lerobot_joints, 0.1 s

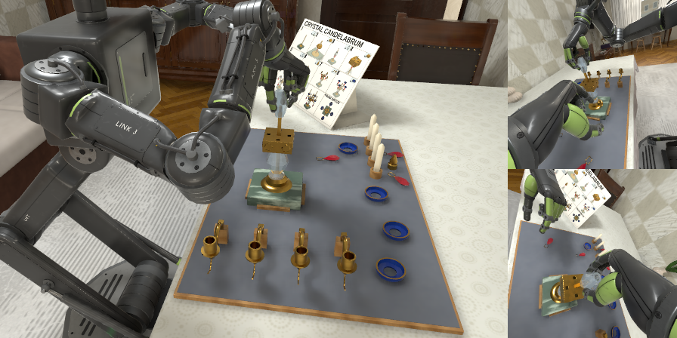R joints 77 24 -52 112 73 -91 23, 429 -3 259, 0 0 -100, 58 81 0, 27, tips 15 24 124, 24 67 125, 6 65 125, -10 43 56, -22 41 51. L joints 68 86 -69 128 136 -44 -30, 324 173 208, -17 -50 -85, -54 77 -34, 32, tips 15 -15 124, 15 -79 126, 7 -44 74, -10 -41 66, -21 -39 60. Torso joints 355. Base. Camera 475 -827 616, -11 83 -54, 99 13 1
{"right_j1.pos": 77.0, "right_j2.pos": 24.4, "right_j3.pos": -51.7, "right_j4.pos": 111.7, "right_j5.pos": 73.4, "right_j6.pos": -91.0, "right_j7.pos": 23.4, "right_grip.pos": 28, "right_thumb_x.pos": 14.9, "right_thumb_y.pos": 23.6, "right_thumb_z.pos": 124.1, "right_index_x.pos": 23.9, "right_index_y.pos": 66.7, "right_index_z.pos": 125.4, "right_middle_x.pos": 5.8, "right_middle_y.pos": 65.0, "right_middle_z.pos": 124.5, "right_ring_x.pos": -10.0, "right_ring_y.pos": 43.0, "right_ring_z.pos": 55.9, "right_little_x.pos": -21.7, "right_little_y.pos": 41.4, "right_little_z.pos": 51.3, "left_j1.pos": 68.2, "left_j2.pos": 86.2, "left_j3.pos": -69.4, "left_j4.pos": 128.1, "left_j5.pos": 135.6, "left_j6.pos": -44.5, "left_j7.pos": -30.2, "left_grip.pos": 33, "left_thumb_x.pos": 14.5, "left_thumb_y.pos": -14.6, "left_thumb_z.pos": 124.2, "left_index_x.pos": 14.8, "left_index_y.pos": -79.0, "left_index_z.pos": 125.6, "left_middle_x.pos": 6.7, "left_middle_y.pos": -43.9, "left_middle_z.pos": 74.0, "left_ring_x.pos": -9.8, "left_ring_y.pos": -40.6, "left_ring_z.pos": 65.6, "left_little_x.pos": -21.1, "left_little_y.pos": -39.1, "left_little_z.pos": 59.6, "t1.pos": 355.5, "forward.pos": 0.0, "left.pos": 0.0, "turn_left.pos": 0.0}

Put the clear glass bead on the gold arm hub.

{"right_j1.pos": 76.7, "right_j2.pos": 24.4, "right_j3.pos": -51.8, "right_j4.pos": 111.7, "right_j5.pos": 73.2, "right_j6.pos": -90.8, "right_j7.pos": 23.3, "right_grip.pos": 13, "right_thumb_x.pos": 18.9, "right_thumb_y.pos": 51.9, "right_thumb_z.pos": 115.0, "right_index_x.pos": 21.5, "right_index_y.pos": 49.8, "right_index_z.pos": 119.6, "right_middle_x.pos": 5.7, "right_middle_y.pos": 54.8, "right_middle_z.pos": 120.5, "right_ring_x.pos": -10.2, "right_ring_y.pos": 43.3, "right_ring_z.pos": 55.7, "right_little_x.pos": -21.3, "right_little_y.pos": 41.4, "right_little_z.pos": 51.3, "left_j1.pos": 68.2, "left_j2.pos": 86.3, "left_j3.pos": -69.4, "left_j4.pos": 128.2, "left_j5.pos": 135.6, "left_j6.pos": -44.5, "left_j7.pos": -30.2, "left_grip.pos": 33, "left_thumb_x.pos": 14.6, "left_thumb_y.pos": -15.2, "left_thumb_z.pos": 124.2, "left_index_x.pos": 14.8, "left_index_y.pos": -79.2, "left_index_z.pos": 125.6, "left_middle_x.pos": 6.6, "left_middle_y.pos": -44.0, "left_middle_z.pos": 73.6, "left_ring_x.pos": -9.8, "left_ring_y.pos": -40.7, "left_ring_z.pos": 64.9, "left_little_x.pos": -21.1, "left_little_y.pos": -39.2, "left_little_z.pos": 59.1, "t1.pos": 355.5, "forward.pos": 0.0, "left.pos": 0.1, "turn_left.pos": 0.0}
